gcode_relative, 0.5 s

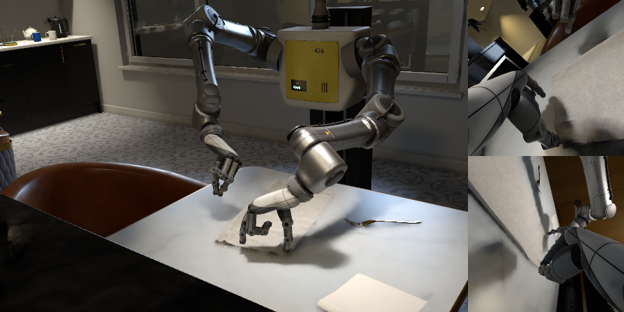R 760 89 85, 61 8 -79, -6 100 5, 0, tips 18 44 133, 18 57 136, 7 48 73, -11 45 65. L 840 289 31, 15 -9 -98, -45 88 -15, 58, tips 10 1 133, 16 -99 136, 7 -48 80, -11 -44 72. Camera 1631 877 588, -72 -61 -33, -62 78 -6

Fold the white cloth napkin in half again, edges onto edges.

T1 G91 G1 X-0.1 Y-0.6 Z0.2
T2 G91 G1 X-9.9 Y-5.5 Z23.3 A0.0 B0.0 C0.0 S54.3
T2 M100 (thumb) 0.9 -1.7 0.2
